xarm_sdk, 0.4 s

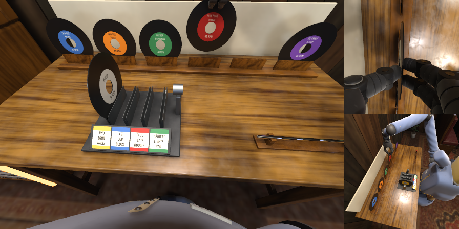R 693 -55 1029, -1 0 -100, -100 -7 1, 0, tips 0 -10 175, 15 9 177, -15 9 177. Base. Head 8 50. Camera 131 8 1116, 63 9 -77, 14 -99 0
arm.set_servo_cartesian([692.8, -54.6, 1029.2, 179.5, 0.1, -86.0])
arm.set_gripper_position(0)
arm.move_thumb(0.0, -10.2, 175.2)
arm.move_index(15.2, 9.1, 177.2)
arm.move_middle(-15.2, 9.3, 177.1)
base.move(0.0, 0.0, 0.0)
head.move(8.1, 49.9)

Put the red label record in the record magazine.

arm.set_servo_cartesian([646.6, -40.6, 1049.5, 177.2, -0.1, -93.0])
arm.move_thumb(0.0, 1.4, 169.8)
arm.move_index(15.2, 0.2, 173.3)
arm.move_middle(-15.2, 0.4, 173.3)
